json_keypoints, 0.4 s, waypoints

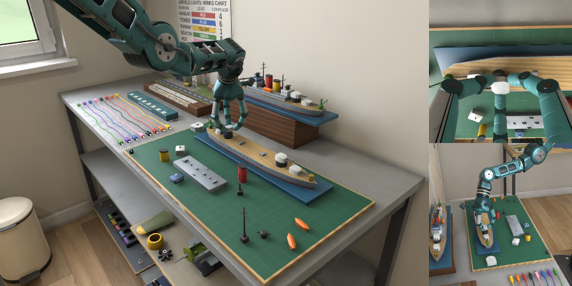R 595 199 87, 0 0 -100, -50 -87 0, 25, tips 0 -20 152, 19 11 152, -19 11 153. Base. Camera 57 -527 491, 49 74 -46, 82 -57 -5
{"arm": {"points": [595.4, 199.7, 207.4, 606.6, 218.9, 87.3, 584.0, 179.6, 87.5], "thumb": [0.0, -20.1, 152.2], "index": [18.5, 10.7, 152.3], "middle": [-18.6, 10.7, 152.6]}, "base": [0.0, 0.0, 0.000]}

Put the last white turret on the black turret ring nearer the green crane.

{"arm": {"points": [593.8, 199.5, 202.1, 602.1, 213.6, 82.2, 586.3, 187.1, 82.0], "thumb": [0.0, -17.3, 151.1], "index": [15.0, 8.9, 150.9], "middle": [-14.8, 8.9, 151.1]}}
